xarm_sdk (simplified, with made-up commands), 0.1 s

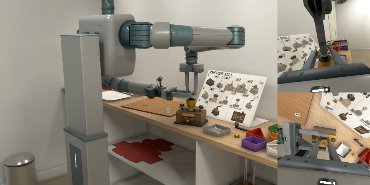R 513 -124 186, 0 0 -100, 41 -91 -1, 35. L 516 -126 171, 41 -91 0, -91 -41 0, 56. Base. Camera -842 -1400 607, 59 78 -22, 79 -61 -3
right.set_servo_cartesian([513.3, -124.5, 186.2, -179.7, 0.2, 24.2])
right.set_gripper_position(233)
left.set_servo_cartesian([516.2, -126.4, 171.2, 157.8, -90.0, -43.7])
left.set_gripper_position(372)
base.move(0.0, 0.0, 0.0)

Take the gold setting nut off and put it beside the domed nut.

right.set_servo_cartesian([513.2, -124.2, 187.2, -179.7, 0.2, 24.3])
right.set_gripper_position(119)
left.set_servo_cartesian([514.1, -123.4, 170.7, 124.7, -89.9, -10.6])
left.set_gripper_position(518)
base.move(-0.1, 0.0, 0.0)
